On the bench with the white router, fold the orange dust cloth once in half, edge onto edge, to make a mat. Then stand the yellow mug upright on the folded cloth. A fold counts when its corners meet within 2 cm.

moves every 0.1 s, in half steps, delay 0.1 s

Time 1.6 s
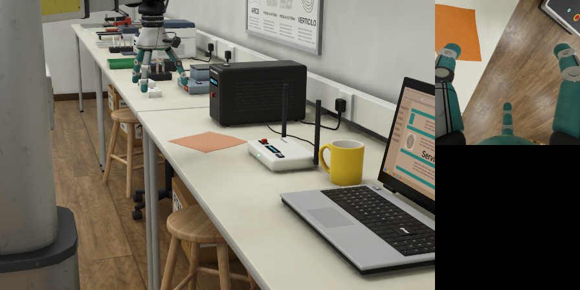C517 R462585674500600501404501473142t500418647i571541647m429541647e451524650

hold
R508500506500510500500t500504500i497498500m503498500
R524500514500524500500t500507500i494497500m506497500
R534500523500536500500t500510500i491495500m509495500
R538500524500538500500t500510500i491495500m509495500
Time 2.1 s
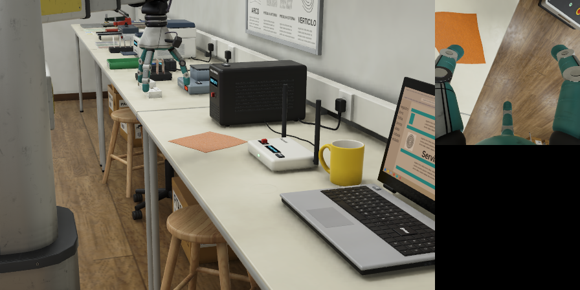C517 R466585676500600501401500487134t500425647i565537647m435537647e455524653

R536500523500538500500t500509500i491495500m509495500
R538500524500538500500t500507500i491495500m509495500
R538500524500540500500t500505500i491495500m509495500
R538500524500538500500t500505500i491495500m509495500
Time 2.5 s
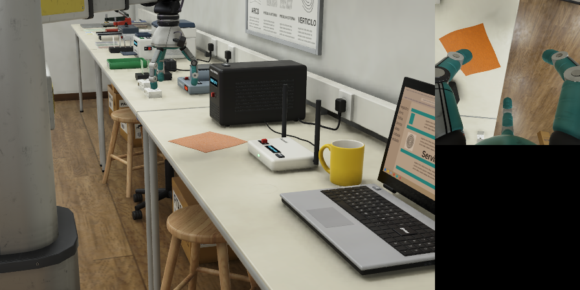C517 R474585681500600500401500515110t500435647i554531647m446531647e462524658

R536500523500538500500t500506500i491494500m509494500
R536500523500538500500t500507500i491494500m509494500
R538500522500538500500t500508500i491494500m509494500
R538500522500538500500t500508500i490495500m510495500
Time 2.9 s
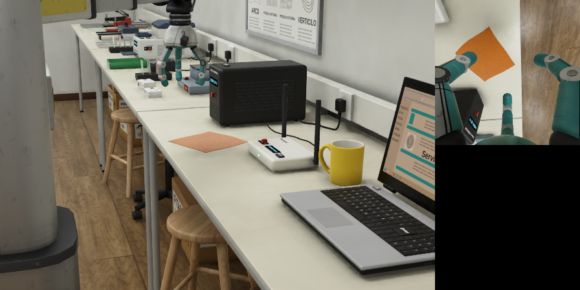C517 R482585686500600500409500541088t500443647i543525647m457525647e470524663

R536500523498538499500t500508500i490494500m510494500
R536500523498538499500t500508500i495498500m505498500
R538500524500538500500t500508500i495497500m505497500
R538500524500538500500t500509500
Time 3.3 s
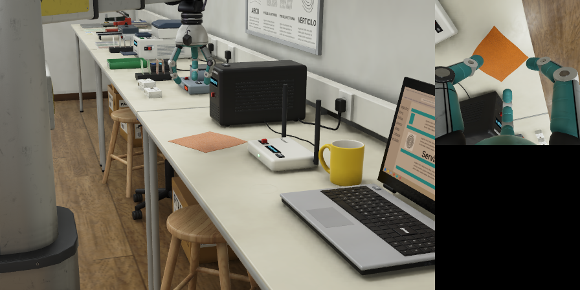C517 R489585690500600500424500565069t500453647i535520647m465520647e477524669

R527500518500530500500t500505500
Rt500505500
Rt500503499i497498499m503498499
Rt500507498i492495497m508495497
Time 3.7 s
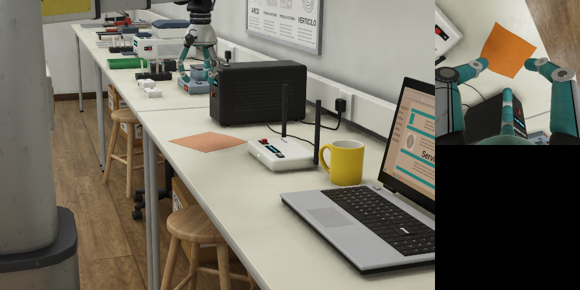C517 R493585693500600500433500574061t500460647i532519647m468519647e480524671

Rt500502500i500500499m500500499
R500504500i502501500m498501500
R500514500t500499501e500514500
R500528500e500530500
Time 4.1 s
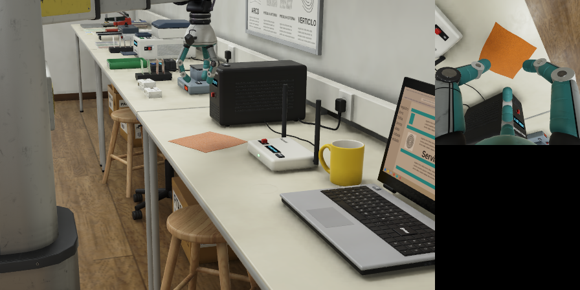C517 R493586693500600500433500574058t500462647i531518646m469518646e480525671

R500544500e500540500
R500556500e500546500
R500562500e500548500
R500558500e500546500
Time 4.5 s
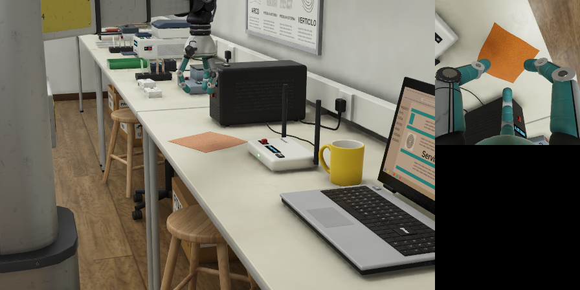C517 R493595693500600500433500574058t500462647i532518646m468518646e480534671

R500560500e500546500
R500560500e500546500
R500560500e500546500
R500558500e500546500
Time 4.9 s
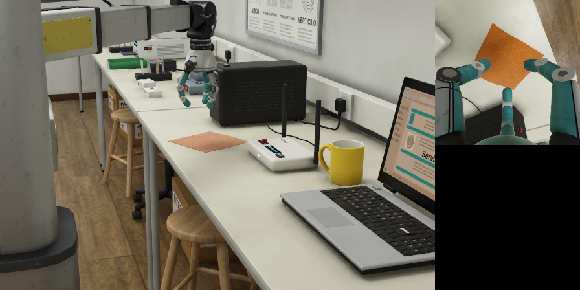C517 R493605693500600500433500574058t500462647i532518646m468518646e480544671

R500560500e500546500
R500560500e500546500
R500554500e500546500
R500540500e500542500
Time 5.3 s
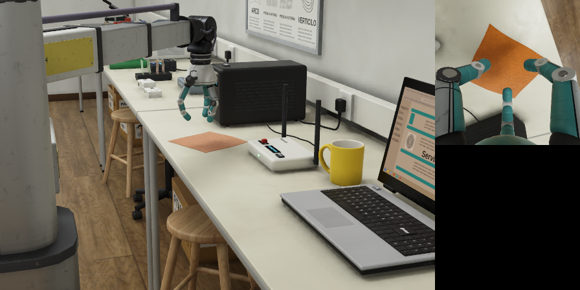C517 R493615693500600500433500574058t500462647i532518646m468518646e480554671

R500522500e500522500
hold
hold
hold
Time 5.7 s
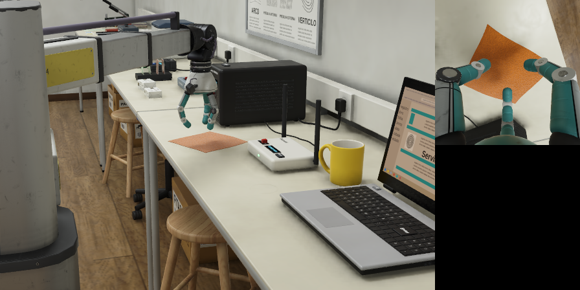C517 R493618693500600500433500574058t500462647i532518646m468518646e480557671

hold
Rt500514500i509505500m491505500
Rt500511502
Rt500521495
Rt500527486
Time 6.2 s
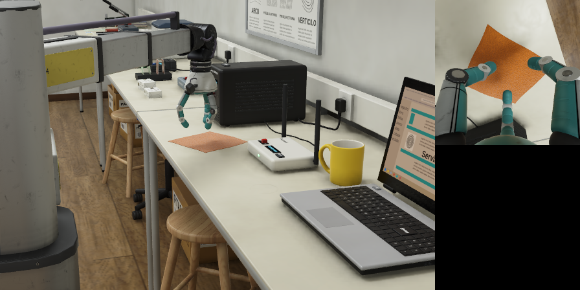C517 R493618693500600500433500574061t500476647i539523646m461523646e480557671

Rt500526486
Rt500522485
Rt500517487i500500501m500500501
Rt500516488
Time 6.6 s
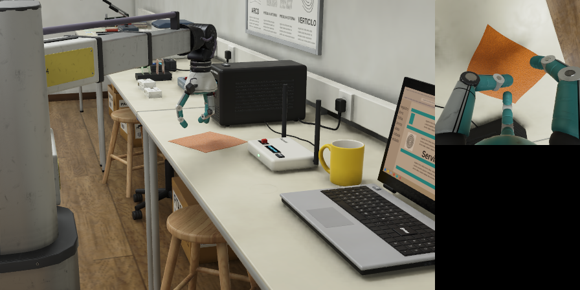C517 R493618693500600500433500574051t500506629i541523646m459523646e480557671

Rt500514489
Rt500512489
Rt500512482
Rt500508488
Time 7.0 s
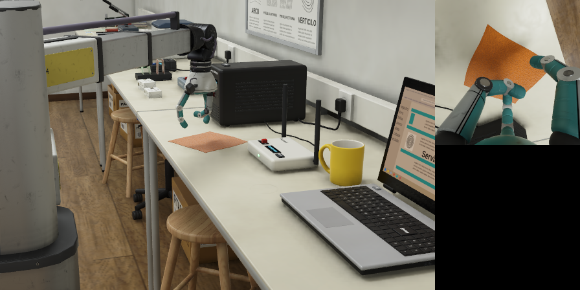C517 R493618693500600500433500574062t500523613i541523647m459523647e480557671

R503500503t500504492
R518500514t500501496
R536500528500502500500
R543500533t500500497
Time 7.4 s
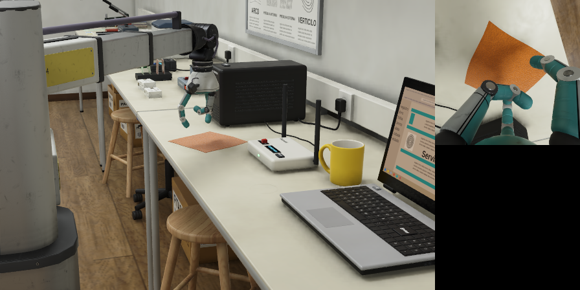C517 R497618695500600500433500574065t500528604i541523647m459523647e484557674

R536500528t500500496
R523500514501500498500t500500496
Rt500500497
R500500500
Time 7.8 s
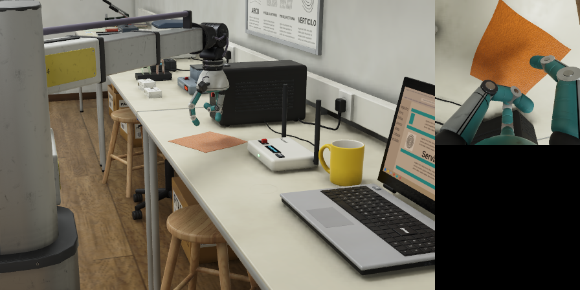C517 R502618699500600500433500575065t500528600i541523647m459523647e488557678

hold
Rt500500501
hold
R500504500t500500502
R500518500e501518498
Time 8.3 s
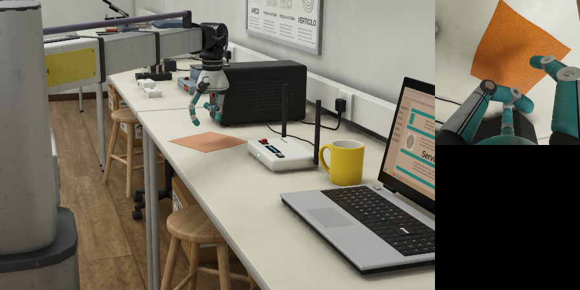C517 R502618699501600500433500575065t500528600i541523647m459523647e488557678

R500536500t500501502e501534498
R500550500e501546498
R500554500e501548498
R500550500e501546498
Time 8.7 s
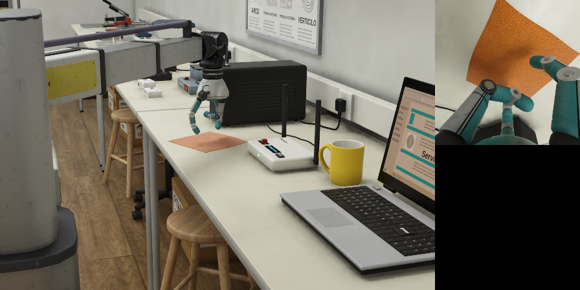C517 R502627699500600500433500575065t500529602i541523647m459523647e488565678

R500540500e501540498
hold
hold
hold
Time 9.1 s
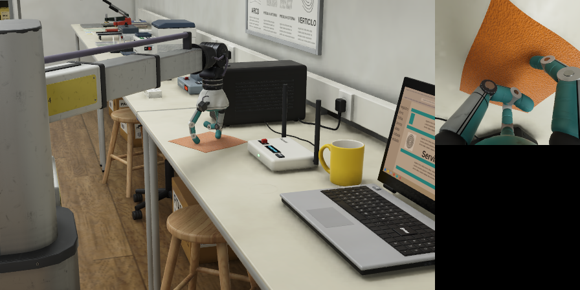C517 R502632699500600501433500575065t500529602i540523647m459523647e488570678

hold
Ri494497500m507497500
Ri491495501m509495501
Rm509495501
Ri491495501m509495501
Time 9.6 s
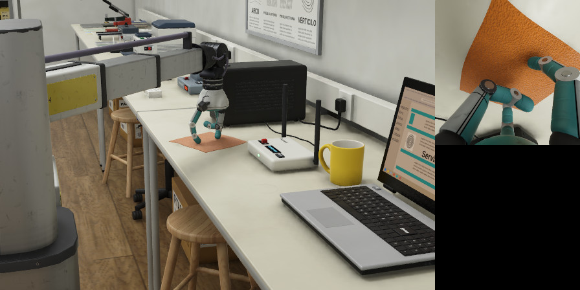C517 R502632699500600501433500575057t500529602i535520647m465520647e488570678

Ri491495501m509495501
Ri490495500m510495500
Ri490494500m510495500
Ri490494499m510495499
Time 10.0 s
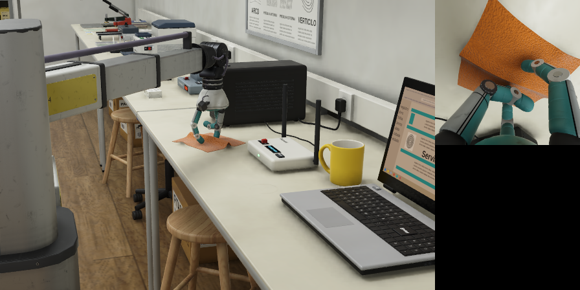C517 R501632699500600501433499575042t500529602i525515647m475514647e488570677

hold
hold
Rm502499500
hold
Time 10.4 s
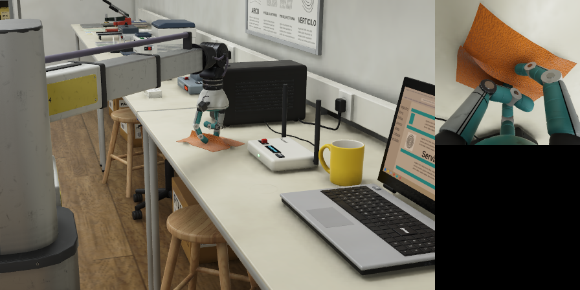C517 R502632699500600500433500575032t500529602i518510646m481511646e488570678

hold
hold
Ri495497500m505497500
hold
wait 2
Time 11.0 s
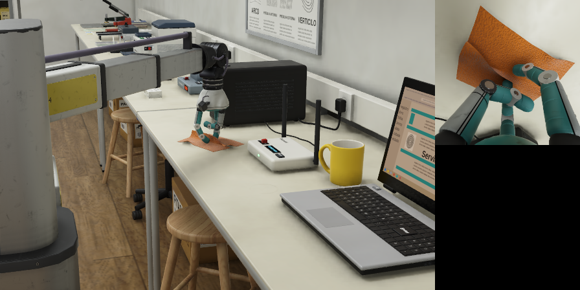C517 R502632699500600500433500575026t500529602i515508646m485508646e488570678

hold
hold
hold
hold
hold
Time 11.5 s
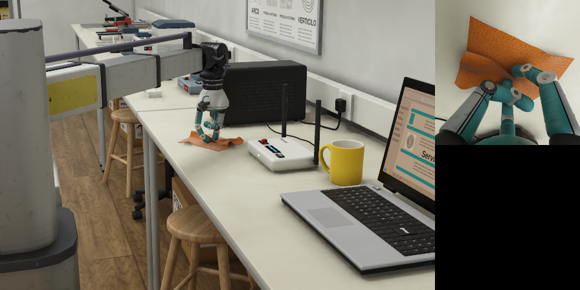C517 R502632699500600500433500575024t500529602i514507646m486508646e488570678

Ri508505500m492505500
hold
hold
hold
hold
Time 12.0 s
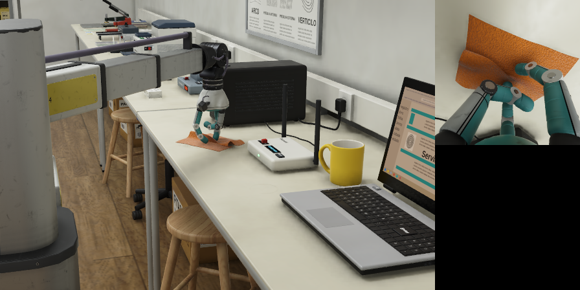C517 R502632699500600500433500575035t500529602i521512646m479512646e488570678

hold
hold
hold
hold
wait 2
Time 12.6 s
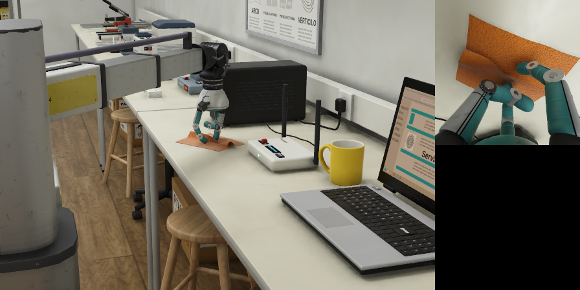C517 R502632699500600500433500575036t500529602i521512646m479512646e488570678

R500502500
hold
Rm500500501
hold
hold
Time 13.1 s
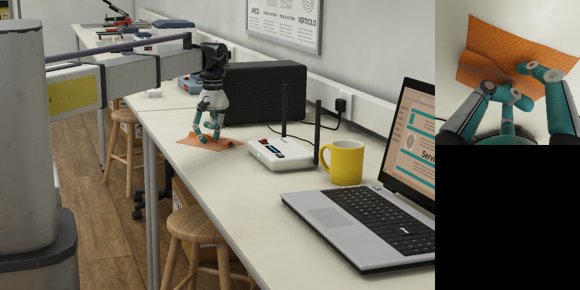C517 R502632699501600500433500575035t500529602i521512646m479512646e488571678

Ri508505501m492505501
Ri511507501m489507501
Ri512507501m489507501
Ri512507501m488507501
Ri513508501m487507501
